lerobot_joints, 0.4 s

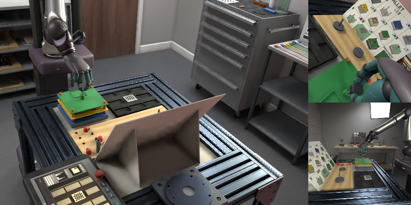R joints 6 12 -10 110 43 35 -70, 518 -40 984, 1 -2 -100, 92 40 0, 21, tips 16 28 124, 23 63 125, 7 64 125, -10 43 56, -22 42 51. Torso joints 616. Base. Camera 1597 -443 1643, -69 49 -53, 53 84 9
{"j1.pos": 6.1, "j2.pos": 11.9, "j3.pos": -10.1, "j4.pos": 109.6, "j5.pos": 43.2, "j6.pos": 35.5, "j7.pos": -69.9, "grip.pos": 22, "thumb_x.pos": 15.6, "thumb_y.pos": 28.2, "thumb_z.pos": 124.3, "index_x.pos": 23.4, "index_y.pos": 63.5, "index_z.pos": 125.0, "middle_x.pos": 6.7, "middle_y.pos": 64.4, "middle_z.pos": 125.1, "ring_x.pos": -10.4, "ring_y.pos": 43.1, "ring_z.pos": 55.6, "little_x.pos": -21.9, "little_y.pos": 42.2, "little_z.pos": 50.7, "t1.pos": 615.7, "forward.pos": 0.0, "left.pos": 0.0, "turn_left.pos": 0.0}

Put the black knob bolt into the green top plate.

{"j1.pos": 6.7, "j2.pos": 13.0, "j3.pos": -9.4, "j4.pos": 110.4, "j5.pos": 45.3, "j6.pos": 34.0, "j7.pos": -72.4, "grip.pos": 6, "thumb_x.pos": 16.5, "thumb_y.pos": 46.9, "thumb_z.pos": 118.8, "index_x.pos": 22.0, "index_y.pos": 55.3, "index_z.pos": 122.9, "middle_x.pos": 6.0, "middle_y.pos": 51.6, "middle_z.pos": 119.3, "ring_x.pos": -10.7, "ring_y.pos": 42.8, "ring_z.pos": 55.6, "little_x.pos": -21.5, "little_y.pos": 42.2, "little_z.pos": 50.6, "t1.pos": 615.7, "forward.pos": 0.0, "left.pos": 0.1, "turn_left.pos": 0.0}
